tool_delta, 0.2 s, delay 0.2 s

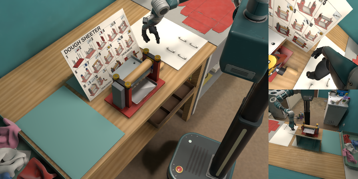R 101 1073 1141, 29 92 -27, -69 40 60, 58, tips 15 10 125, 24 83 126, 7 84 126, -10 41 66, -21 39 59. Base. Camera 1220, 0 80 60, 100 0 0

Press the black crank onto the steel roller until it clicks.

R458457472489499499514t500492500i500508500m500508500r500500500l500500500 B500500500
